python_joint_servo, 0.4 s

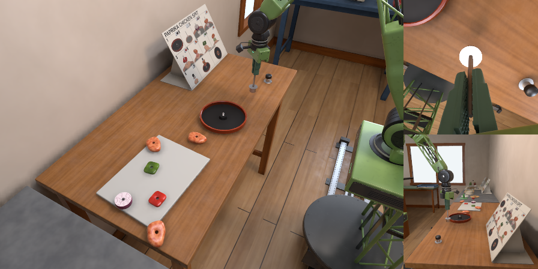R joints 5 23 123 0 34 129, 663 -59 140, 0 0 -100, 71 -70 0, 7. Torso joints 605. Base. Camera 345 1008 815, 35 -63 -69, -88 -48 -1
arm.servo_j([0.096, 0.405, 2.155, -0.002, 0.585, 2.255])
arm.gripper.move(0.007)
torso.move(0.605)
base.move(0.000, 0.000, 0.000)

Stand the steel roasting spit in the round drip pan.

arm.servo_j([0.003, 0.424, 2.125, -0.005, 0.596, 2.129])
arm.gripper.move(0.000)
